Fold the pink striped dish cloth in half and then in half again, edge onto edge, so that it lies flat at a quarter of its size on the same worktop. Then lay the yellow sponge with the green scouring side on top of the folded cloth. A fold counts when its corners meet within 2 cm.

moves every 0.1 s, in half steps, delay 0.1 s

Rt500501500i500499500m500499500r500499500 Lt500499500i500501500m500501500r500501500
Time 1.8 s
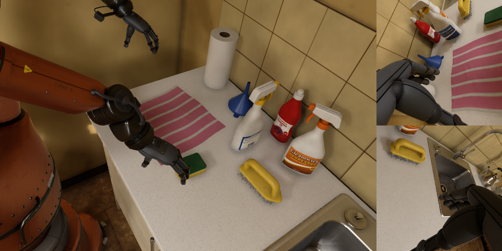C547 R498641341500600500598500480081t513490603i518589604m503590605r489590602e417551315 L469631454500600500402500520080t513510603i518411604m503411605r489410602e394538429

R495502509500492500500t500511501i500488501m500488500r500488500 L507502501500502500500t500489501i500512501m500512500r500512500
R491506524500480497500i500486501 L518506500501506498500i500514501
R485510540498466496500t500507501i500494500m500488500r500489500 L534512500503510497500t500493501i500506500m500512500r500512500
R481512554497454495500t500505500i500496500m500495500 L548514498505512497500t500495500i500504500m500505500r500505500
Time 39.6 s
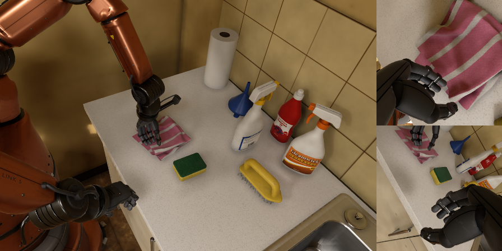C547 R471658324500600500564500577027t513519605i518559605m503559605r489559602e413551291 L487679394537584460557446438030t512482604i518440605m503439605r490439602e443564410

L497500503
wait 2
L500500500
hold
L504506498503500503500t501497500i500502500r500501500
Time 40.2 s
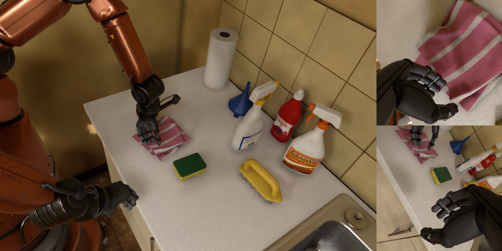C547 R471658324500600500564500577027t513519605i518559605m503559605r489559602e413551291 L487679394537584460557446438030t512482604i518440605m503439605r490439602e443564411

L514518499511500509500t501493499i500505499m500501500
L519526495515500513500t501497500i500502500r500502500
L516530490514500514500t501492499i500505499m500503500
L509524489511500509500t500503500i500498500m500502500
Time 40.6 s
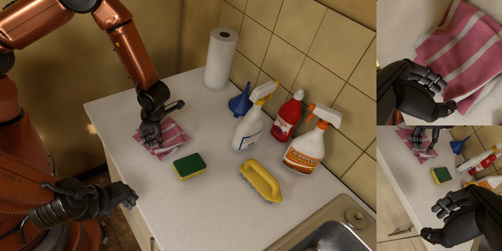C547 R471658324500600500564500577027t513519605i518559605m503559605r489559602e413551291 L490684393530589467560455434024t513477604i518443605m503440605r490440602e449571405

L504516493506500505500
L500510497t499505501
hold
L500500500
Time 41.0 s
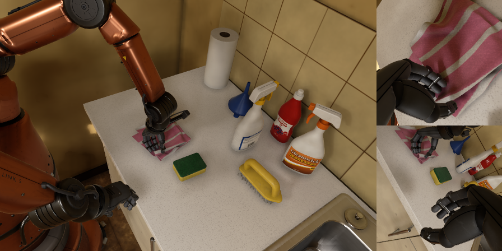C547 R471658324500600500564500577027t513519605i518559605m503559605r489559602e413551291 L490687392527592470562460433025t513480604i518441605m503441605r490441602e451573403

hold
Lt500495500i500504500m500504500r500504500
hold
hold
Lt500493499i500502500r500504500
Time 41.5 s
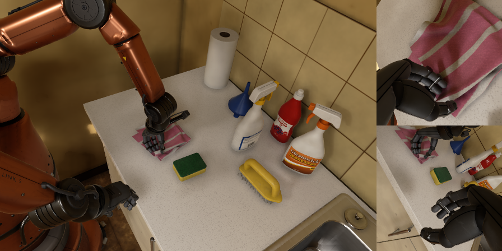C547 R471658324500600500564500577027t513519605i518559605m503559605r489559602e413551291 L490688392527591470562460433019t513476605i518444605m503445605r490444602e451573403

Lt500496500i500503500m500504500r500505500
Lt500497500i500504500
Li500504500m500504500
Lt501493498i500503499m500501500r500503500
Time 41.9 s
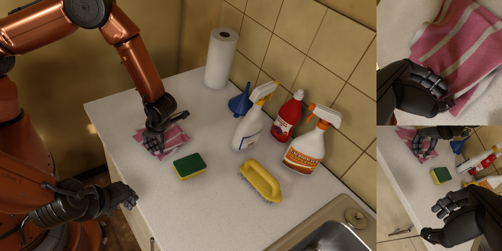C547 R471658324500600500564500577027t513519605i518559605m503559605r489559602e413551291 L490688392527591470562460433012t513472604i518447605m503448605r490449603e451573403

Lt502482493i500508497m500504498r500503500
Lt502477490i499511496m501506498r500503500
Lt502480491i499511496m501506498
Lt502483492
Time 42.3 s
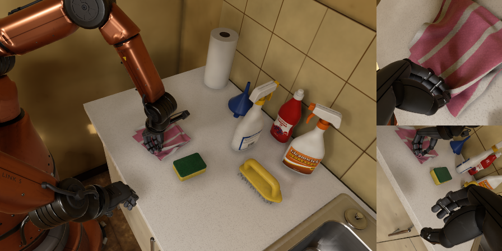C547 R471658324500600500564500577027t513519605i518559605m503559605r489559602e413551291 L490688392527591470562460433000t513461601i517451604m504453603r490452603e451573403

L501498498503500503500t503483491i500512495m500504498r500502500
L503494497508500506500t503483491i500514495m500505498
L506492492515500513500
L509494489522500521500r500501500
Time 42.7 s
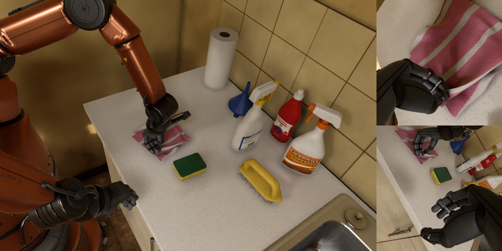C547 R471658324500600500564500577027t513519605i518559605m503559605r489559602e413551291 L491687392525593473563463432000t513460601i518451604m504453604r490454603e451574402

L511494486526500525500t503482491i499514494m500506498r500501500
L514494483528500526500e520554457
L513496485526500525500r500501500e520562460
L510500488525500523500t503482490i498515493r500502500e515562460
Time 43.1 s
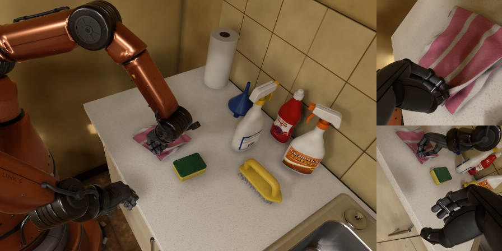C547 R471658324500600500564500577027t513519605i518559605m503559605r489559602e413551291 L493686390509599490567487427000t513459601i519451605m503453604r490455603e455583393

L506500489518500515500i498515494m501507497
L501500496509500508500
hold
Li498515493m500507497
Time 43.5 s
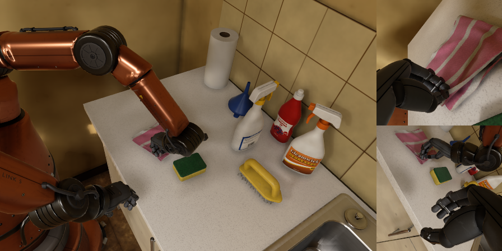C547 R471658324500600500564500577027t513519605i518559605m503559605r489559602e413551291 L494686388496600504567505426000t513459601i519452605m504453604r490457603e457593387

hold
Li499516493
Lt504482490
hold
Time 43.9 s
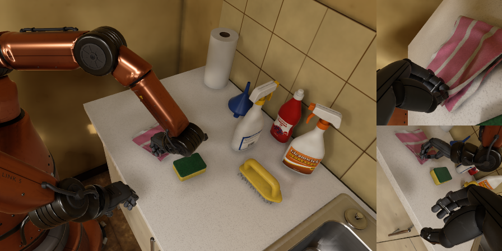C547 R471658324500600500564500577027t513519605i518559605m503559605r489559602e413551291 L494686388496600504567505426000t512459601i518452605m503453605r490457603e457593387

Li495514494r500501500
hold
Lt502482490
hold
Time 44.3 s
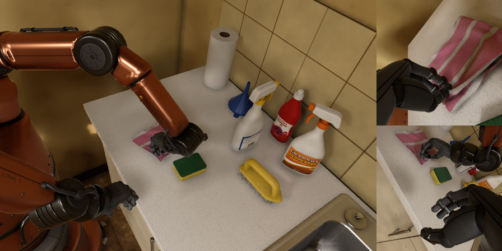C547 R471658324500600500564500577027t513519605i518559605m503559605r489559602e413551291 L494686388496600504567505426000t513458601i521453605m503454605r490458603e457593387

Lm501507497
hold
L501500498503500503500t503484491
L507500495512500510500t501492496i497509496m500504498r500498500
L510500491517500514500t500510502i497498499m500495500r500491500
